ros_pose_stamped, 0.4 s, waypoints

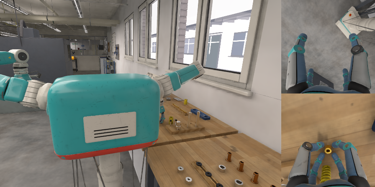R 339 -398 18, -1 0 -100, 48 -88 0, 32, tips 0 -23 123, 23 0 123, 0 23 123, -22 0 123. L 290 401 278, 0 0 -100, 0 -100 0, 126, tips 0 73 123, 73 0 123, 0 -73 123, -73 0 123. Base. Camera -683 59 529, 92 -28 -26, -29 -96 1
right_pose: {position: {x: 0.3393, y: -0.3977, z: 0.0183}, orientation: {x: 0.968, y: 0.249, z: -0.005, w: 0.000}}
right_gripper: {position: 0.0320}
right_thumb: {thumb_x: 0.0000, thumb_y: -0.0227, thumb_z: 0.1232}
right_index: {index_x: 0.0226, index_y: 0.0000, index_z: 0.1231}
right_middle: {middle_x: 0.0000, middle_y: 0.0227, middle_z: 0.1230}
right_ring: {ring_x: -0.0222, ring_y: 0.0000, ring_z: 0.1233}
left_pose: {position: {x: 0.2901, y: 0.4013, z: 0.2779}, orientation: {x: -1.000, y: 0.000, z: 0.001, w: 0.000}}
left_gripper: {position: 0.1261}
left_thumb: {thumb_x: 0.0000, thumb_y: 0.0727, thumb_z: 0.1231}
left_index: {index_x: 0.0728, index_y: 0.0000, index_z: 0.1231}
left_middle: {middle_x: 0.0000, middle_y: -0.0728, middle_z: 0.1231}
left_ring: {ring_x: -0.0728, ring_y: 0.0000, ring_z: 0.1231}
base: {forward: 0.0000, left: 0.0000, turn_left: 0.000}

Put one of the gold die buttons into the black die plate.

right_pose: {position: {x: 0.3397, y: -0.3976, z: 0.0181}, orientation: {x: 0.968, y: 0.249, z: -0.005, w: 0.000}}
right_gripper: {position: 0.0204}
right_thumb: {thumb_x: 0.0000, thumb_y: -0.0159, thumb_z: 0.1233}
right_index: {index_x: 0.0162, index_y: 0.0000, index_z: 0.1233}
right_middle: {middle_x: 0.0000, middle_y: 0.0165, middle_z: 0.1231}
right_ring: {ring_x: -0.0145, ring_y: 0.0000, ring_z: 0.1235}
left_pose: {position: {x: 0.2901, y: 0.4014, z: 0.2778}, orientation: {x: -1.000, y: 0.000, z: 0.001, w: 0.000}}
